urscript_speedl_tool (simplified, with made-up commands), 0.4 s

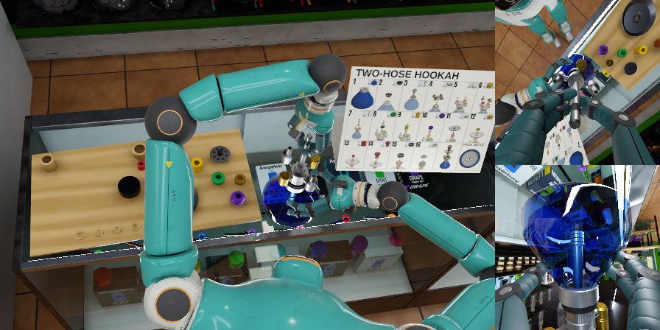R 210 1103 634, -86 42 29, -31 2 -95, 90, tips 0 -52 146, 12 62 148, -12 49 147. L 195 913 639, 0 100 1, -74 0 68, 2, tips 0 11 145, 12 -9 146, -12 -9 146. Base. Camera 1190, 6 84 54, 100 -7 0

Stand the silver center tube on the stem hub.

right: speedl(in_tool([0.000, 0.000, 0.000, 0.00, 0.00, 0.00]), a=5)
right: rq_move(103)
right: set_thumb([0.000, 0.000, 0.000])
right: set_index([0.000, 0.000, 0.000])
right: set_middle([0.000, 0.000, 0.000])
left: speedl(in_tool([-0.011, -0.004, 0.000, 0.01, 0.00, 2.06]), a=5)
left: rq_move(255)
left: set_thumb([0.000, 0.000, 0.000])
left: set_index([0.000, 0.000, 0.000])
left: set_middle([0.000, -0.003, -0.001])
set_base([0.000, 0.000, 0.000])
